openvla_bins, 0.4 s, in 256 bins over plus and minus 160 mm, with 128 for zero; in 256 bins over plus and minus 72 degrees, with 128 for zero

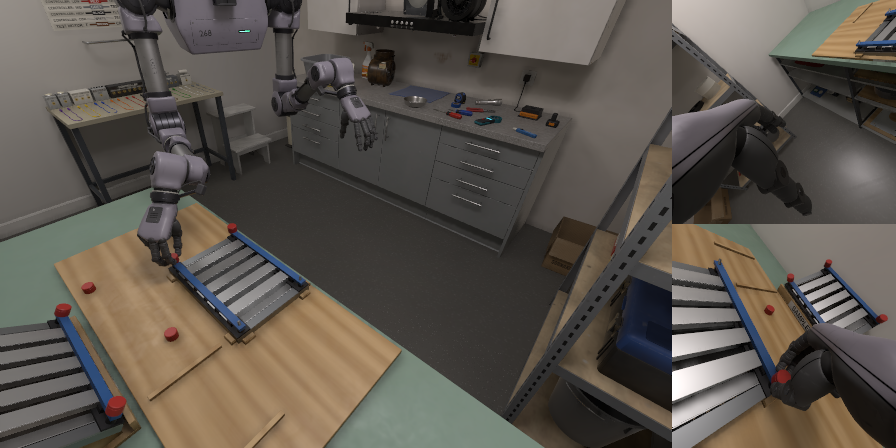R -414 83 827, -1 81 59, -12 58 -80, 16, tips 17 32 124, 22 62 125, 5 64 126, -12 43 56, -28 40 51. L 54 -278 1082, -2 80 60, -55 -50 66, 96, tips 15 12 123, 26 -105 124, 5 -106 125, -16 -106 122, -40 -102 103. Base. Camera 634, 2 -80 -60

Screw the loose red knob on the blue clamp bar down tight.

127 127 128 128 121 123 51 126 114 132 129 135 130 128 137 131 128 128 128 128 128 128 128 128 128 128 128 128 255 128 128 128 128 128 128 128 128 128 128 128 128 128 128 128 128 128 128
